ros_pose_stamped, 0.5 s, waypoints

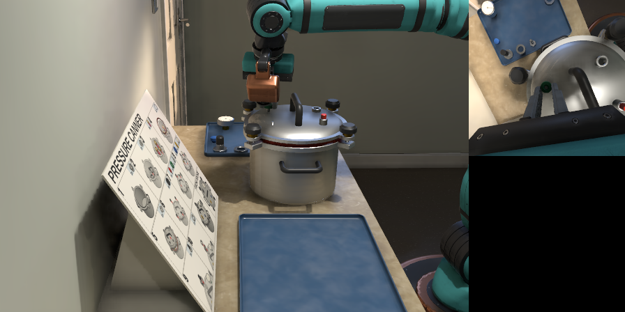R 629 -47 1062, -7 -27 -96, -96 27 0, 20. Camera 820 1115 1439, -9 -91 -40, -100 9 0
pose: {position: {x: 0.6294, y: -0.0473, z: 1.0617}, orientation: {x: 0.598, y: -0.789, z: 0.086, w: 0.111}}
gripper: {position: 0.0196}

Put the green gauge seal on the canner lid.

pose: {position: {x: 0.6298, y: -0.0466, z: 1.0505}, orientation: {x: 0.598, y: -0.789, z: 0.085, w: 0.111}}
gripper: {position: 0.0000}
